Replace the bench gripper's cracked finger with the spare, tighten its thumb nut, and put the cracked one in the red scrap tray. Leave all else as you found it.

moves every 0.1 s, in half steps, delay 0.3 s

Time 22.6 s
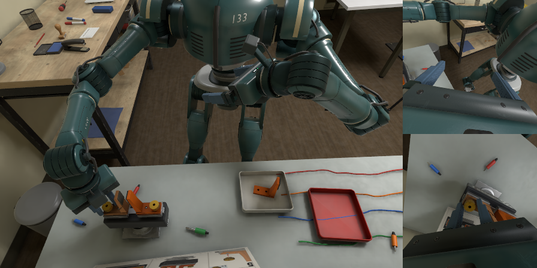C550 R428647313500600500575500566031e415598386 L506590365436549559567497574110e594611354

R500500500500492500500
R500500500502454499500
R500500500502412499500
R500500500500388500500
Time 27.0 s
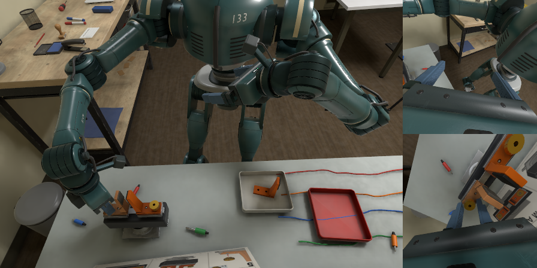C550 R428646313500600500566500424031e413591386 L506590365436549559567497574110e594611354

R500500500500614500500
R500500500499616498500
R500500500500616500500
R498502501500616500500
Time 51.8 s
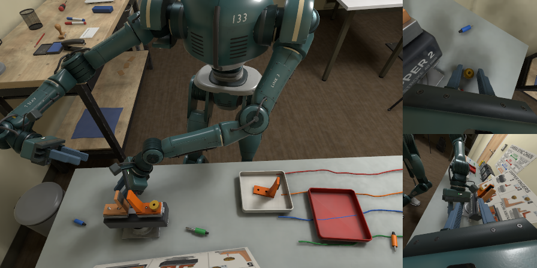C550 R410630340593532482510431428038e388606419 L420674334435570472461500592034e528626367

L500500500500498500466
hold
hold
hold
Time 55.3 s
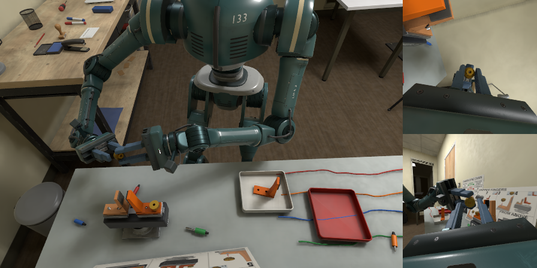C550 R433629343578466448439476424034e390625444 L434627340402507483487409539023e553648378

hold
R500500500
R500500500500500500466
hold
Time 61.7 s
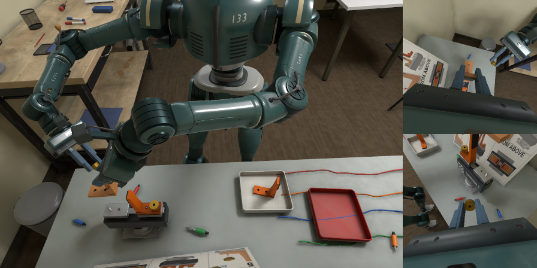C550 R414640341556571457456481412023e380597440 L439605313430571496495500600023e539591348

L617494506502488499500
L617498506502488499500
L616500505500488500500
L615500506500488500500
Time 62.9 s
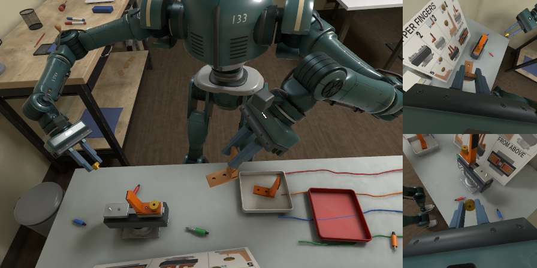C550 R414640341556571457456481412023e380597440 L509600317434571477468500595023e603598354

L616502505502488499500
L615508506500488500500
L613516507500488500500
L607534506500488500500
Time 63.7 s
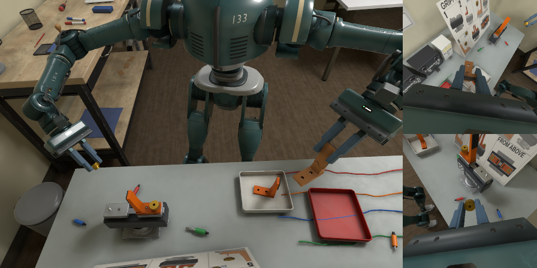C550 R414640341556571457456481412023e380597440 L557605319438571466451500587023e637588390

L564598503500488500500
L564598503500486500500
L564598503500486500500
L558590502502488499500
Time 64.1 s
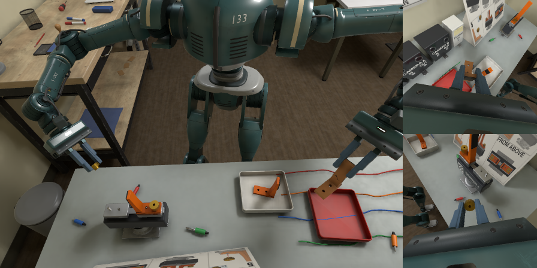C550 R414640341556571457456481412023e380597440 L573623320442571461444500583023e641575405

L551580503500488497500
L535558503
L522536503500494500500
L510514500
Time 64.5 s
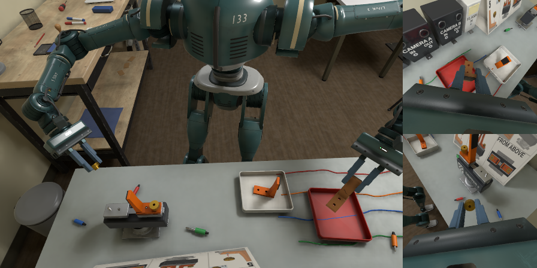C550 R414640341556571457456481412023e380597440 L585643320446571456436500577023e642573408

hold
L500500500
hold
hold
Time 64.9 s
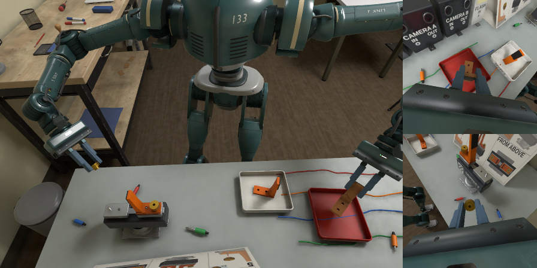C550 R414640341556571457456481412023e380597440 L590650320448571453433500575023e642574408

hold
L500520500
L500542500
L500546500
L500536500
L500526500
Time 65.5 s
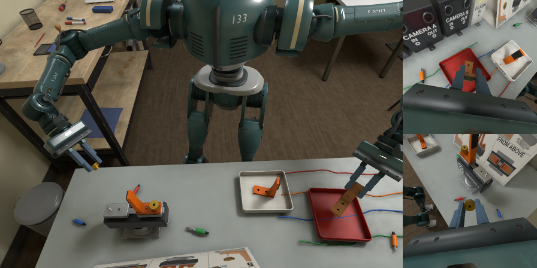C550 R414640341556571457456481412023e380597440 L590650320448571453434500575023e642575407

L500520500500500500519
L500512500
hold
hold
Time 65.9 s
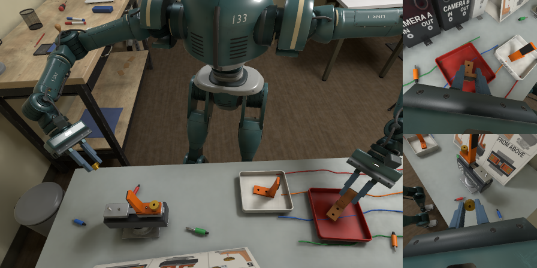C550 R414640341556571457456481412023e380597440 L589658320448571454434500575023e642579404

hold
hold
hold
hold
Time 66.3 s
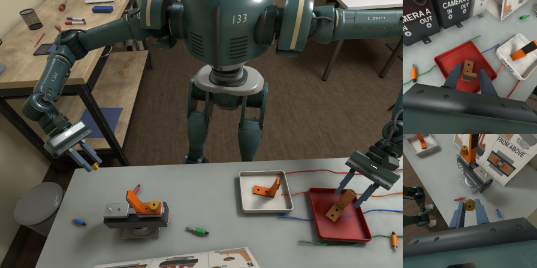C550 R414640341556571457456481412023e380597440 L589661320448571453434500575042e641579403

L508478507500500500508
L513454513
L507434518
L487434523500504500500
L452454520500518500500
L418480516500534500500
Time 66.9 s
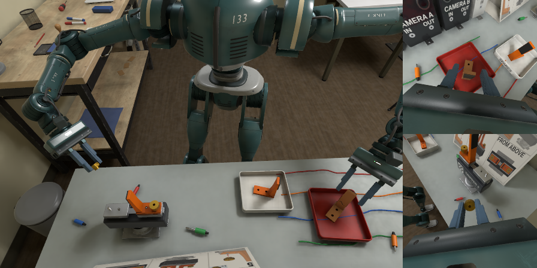C550 R414640341556571457456481412023e380597440 L591658321448571453433500575050e642576406

L402496515501552502500
L400498516501564502500
L400496516500570500500
L403498516500568500500
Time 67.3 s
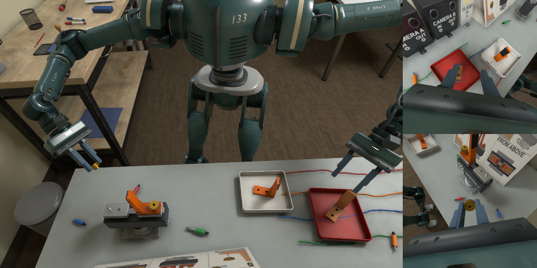C550 R414640341556571457456481412023e380597440 L582646326443571460443500582050e642573408

L411498517500568500500e468572421
L424498517500564500500e459564423
L449498513500550500500e464542439
L469500509500534500500
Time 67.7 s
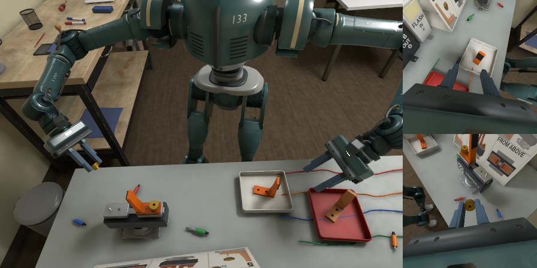C550 R414640341556571457456481412023e380597440 L564646329431571487482500598050e639587395

L485498504500516500500
hold
hold
hold
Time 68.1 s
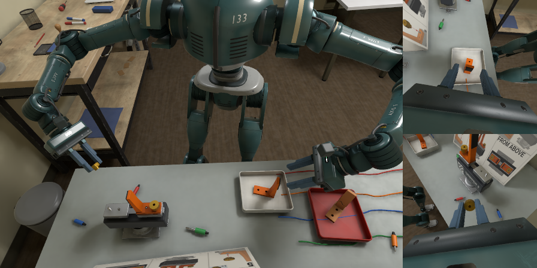C550 R414640341556571457456481412023e380597440 L550645332432571518525500597050e632597382

hold
L494526502500500500488
L487550506
L476560509503500500500
L469552509
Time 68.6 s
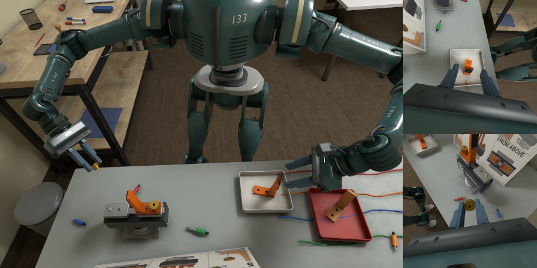C550 R414640341556571457456481412023e380597440 L549645332433571519527500596050e631598381

L469542509
L476528509
L487516506
hold
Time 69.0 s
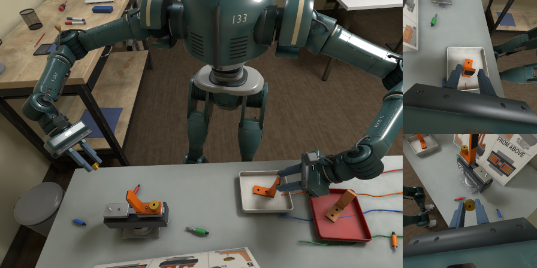C550 R414640341556571457456481412023e380597440 L544656334432571520527499596038e629602379

hold
L502498499500500500462
hold
hold
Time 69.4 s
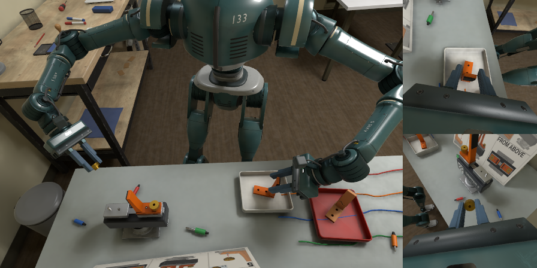C550 R414640341556571457456481412023e380597440 L541660335432571520527499596038e628605378

hold
hold
hold
hold
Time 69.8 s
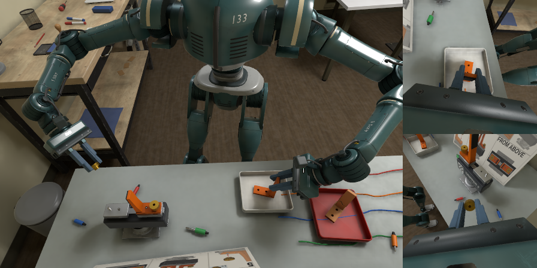C550 R414640341556571457456481412023e380597440 L541660335432571520527499596024e628604378

hold
L500472500
L496446501
L474428500
L449428500500498500500
L422444501500496500500
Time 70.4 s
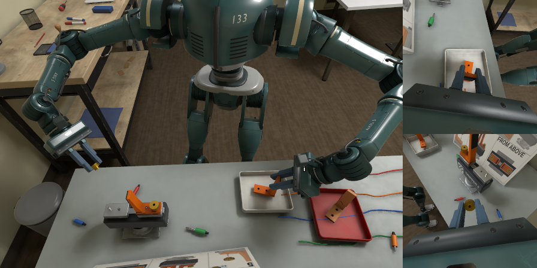C550 R414640341556571457456481412023e380597440 L541656335432571520527499596023e628604378

L403466501500492500500
L393476501498492501500
L393478501498492501500
L393476501498492501500
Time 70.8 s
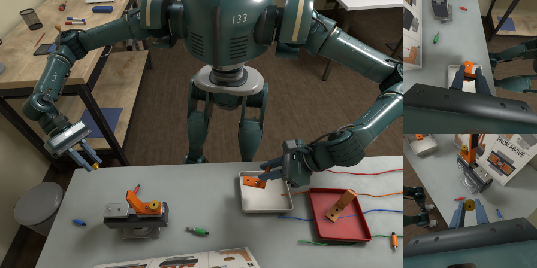C550 R414640341556571457456481412023e380597440 L529644335433571519525499597023e625602374

L393476501500492500500e429504447
L393476501500492500500e426498449
L393476501498492501500
L394478502498492501500
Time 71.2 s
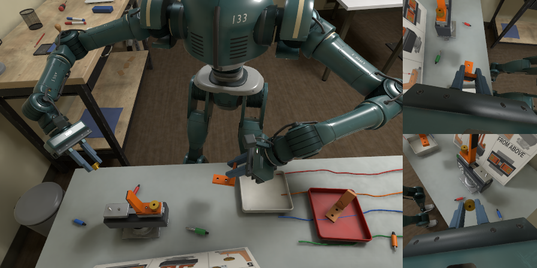C550 R414640341556571457456481412023e380597440 L506639335431571514520499598023e612607363

L396478501500490500500
L393476501500490500500
L393476501500492500500
L396476501498492501500
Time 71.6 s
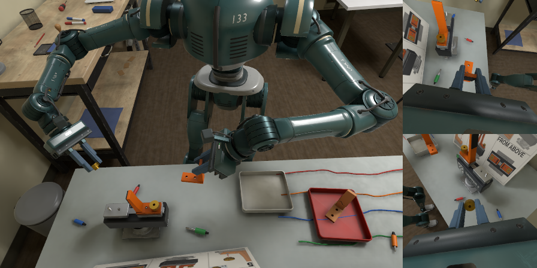C550 R414640341556571457456481412023e380597440 L487635335431571511515500599023e595606352

L396476501498492501500
L396478501498492501500
L396478498500492500500
L404480482500490500500
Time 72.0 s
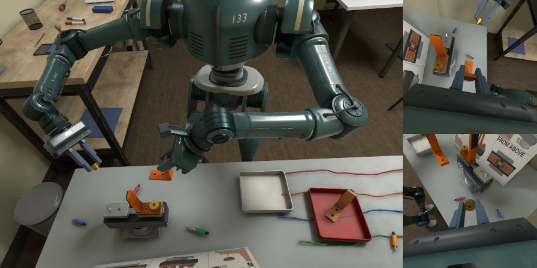C550 R414640341556571457456481412023e380597440 L462629336430572506508499600023e575604346

L417482464498492501500
L449488439498494501500
L480496421
L498500414
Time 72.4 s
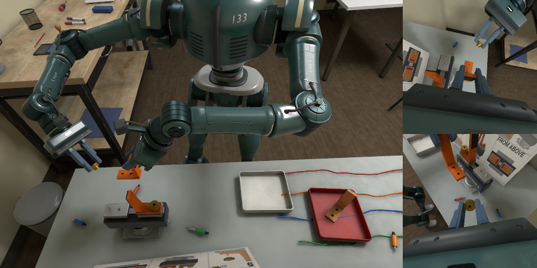C550 R414640341556571457456481412023e380597440 L440625333430572502502499600023e553600346

L501506425500498500500
L501518450
L501528476
L501522492
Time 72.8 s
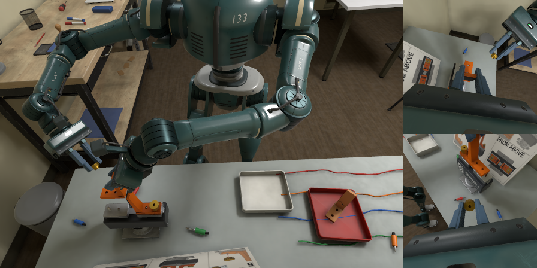C550 R414640341556571457456481412023e380597440 L436624318430571501500499600023e542597348

hold
hold
hold
hold
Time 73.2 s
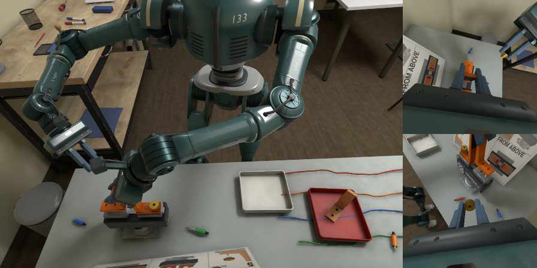C550 R414640341556571457456481412023e380597440 L436628313430571500499499600023e539598349

L500504500
L500506500
L500508500
L500508500
L501510502501500502500
L501512502
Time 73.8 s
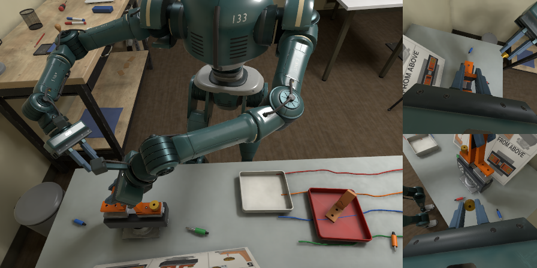C550 R414640341556571457456481412023e380597440 L435629313430572500499500600023e539598349

L500512500
L500514500
L498516501
L500514500
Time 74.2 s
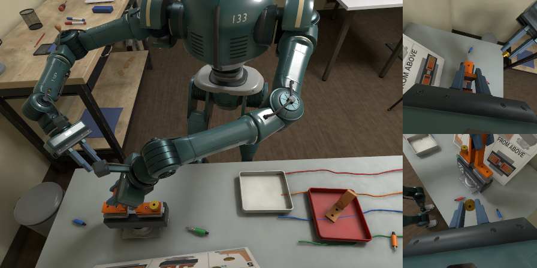C550 R414640341556571457456481412023e380597440 L436631313430571500499499600023e539599349

L500508500
hold
hold
L500502500499500498519
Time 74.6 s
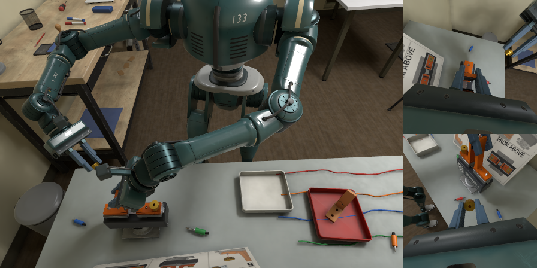C550 R414640341556571457456481412023e380597440 L435634313430571500499499600023e539601350

hold
L500502500500500500500
hold
hold
hold
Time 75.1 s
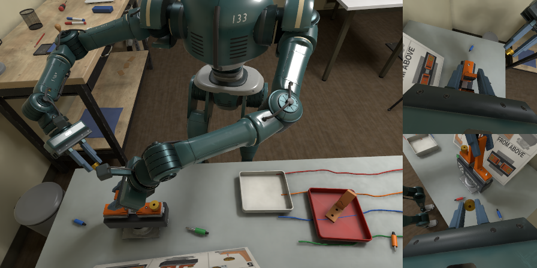C550 R414640341556571457456481412023e380597440 L436635313430571500499500600038e539601350

R503500495498496504500 L508488501500500500504
R509500485494488512500 L523466500
R512500480492476525500 L544452503500500500534
R512502480489464537500 L561450513
R509502480488456543500e510488451 L574466528
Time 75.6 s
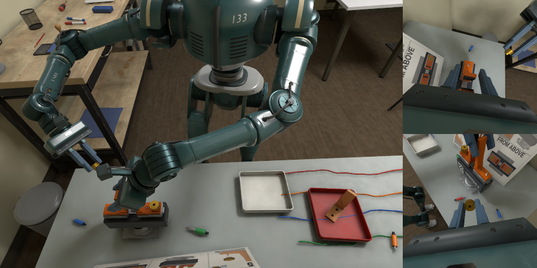C550 R414640340556571457457480412023e380597439 L436634313430571500499499600046e540601350

R509502480489450544500 L584484541
R509502480491446546500 L579498544
R509504480492444545500 L561502535
R508502478494444541500 L537502524
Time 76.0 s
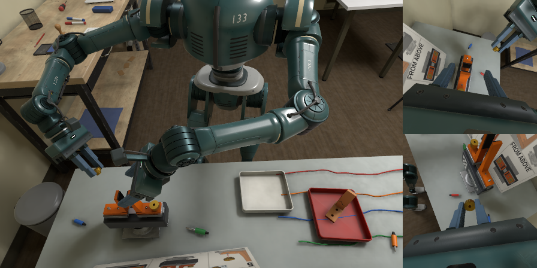C550 R416640337549579462481468407023e381596431 L446625315430571500499500600069e554599345

R508500478497442538500 L516502510
R509500480502440537500
R509500480503440536500
R508500481505440532500
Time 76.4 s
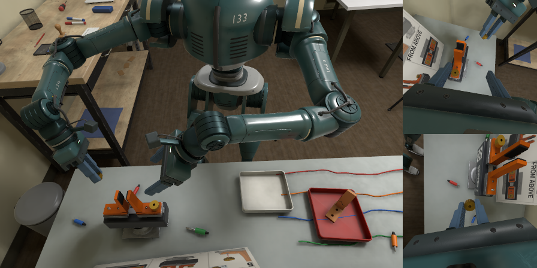C550 R418641332533591475535463414023e385594419 L461624323430571499499500600080e570601345

R508500481507438531500
R508500481510438528500
R509500480512442524500
R511498478509454518500
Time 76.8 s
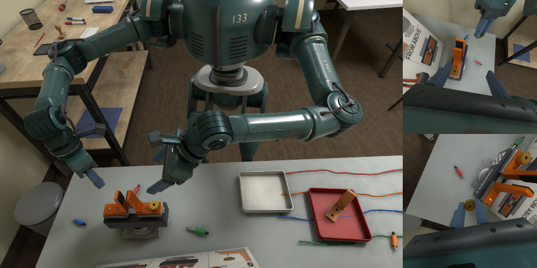C550 R420641328517598488576479438023e392591407 L461624324430571500499499600080e570601345

R513498477507472512500
R513498477502486506500
R514498476
R514498476
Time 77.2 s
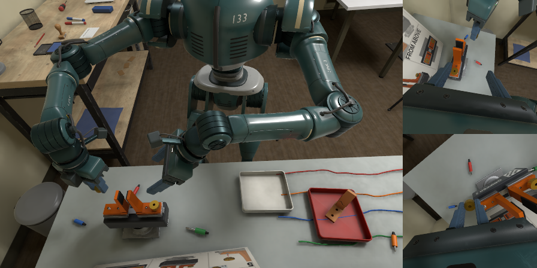C550 R422641323503600499596497473023e400589397 L461624324430571500499499600080e570601345

R514498476
R514500476
R514502476
R512506480
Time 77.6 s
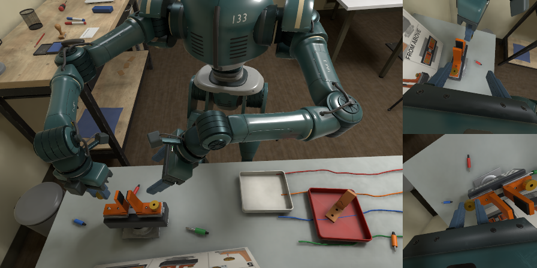C550 R425641318500600500598500480023e406588391 L461624324430571500499499600080e570601345

R507514487
R504518492
hold
hold
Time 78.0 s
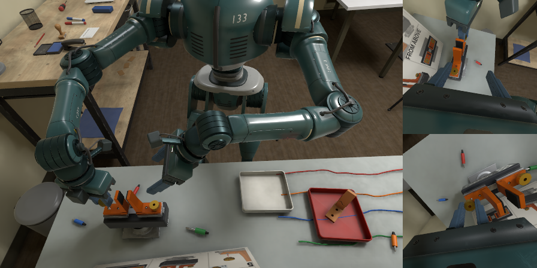C550 R428641313500600500598500479023e412588387 L461624324430571500499499600080e570601345

hold
hold
hold
R501502502
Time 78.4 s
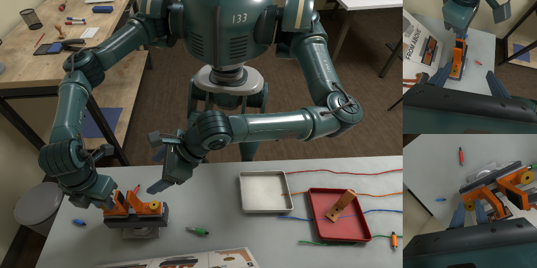C550 R428644312500600500598500479023e413589386 L461624324430571500499499600080e570601345

R500506503
R498510501
R498510501
R500508500
R500508500
hold
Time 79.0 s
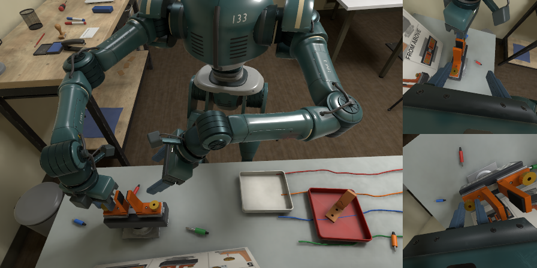C550 R428645313500600500598500479023e413589387 L461624324430571500499499600080e570601345

hold
R500504500500546500500
R500504500500592500500
R500504500500614500500
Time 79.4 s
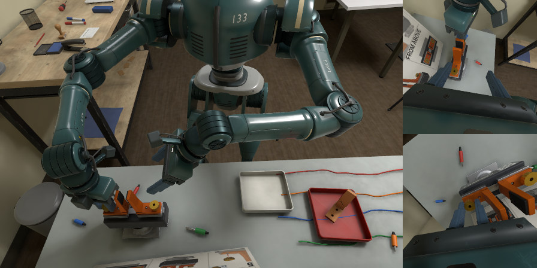C550 R428646313500600500598500479023e413590387 L461624324430571500499499600080e570601345

R500504500500616500500
R500504500500616500500
R500504500500616500500
R500504500499618498500
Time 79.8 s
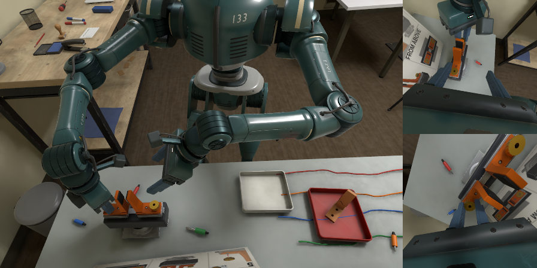C550 R428646313500600500567500426023e413590386 L461624324430571500499499600080e570601345

R500504500499618498500
R500504500500618500500
R500504500500616500500
R500504500499616498500
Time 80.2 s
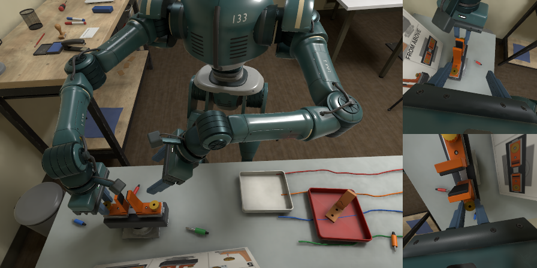C550 R428646313500600500490500401023e413590386 L461624324430571500499499600080e570601345

R500504500499618498500
R500502500500618500500
R500502500500616500500
R500502500500616500500
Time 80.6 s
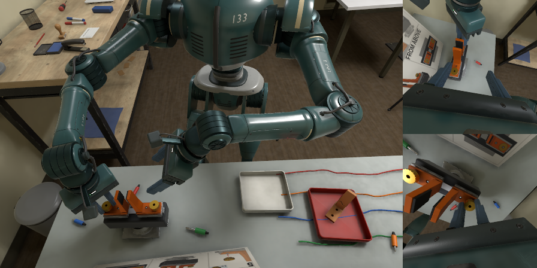C550 R428646313500600500419500441023e413591386 L461624324430571500499499600080e570601345

R500502500500616500500
R500502500500616500500
R500502500500616500500
R500502500500614500500
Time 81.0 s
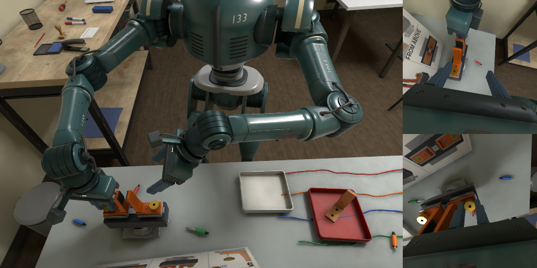C550 R428646313500600500402500521023e413592386 L461624324430571500499499600080e570601345

R500502500500614500500
R500502500500614500500
R500502500500616500500
R500502500500616500500
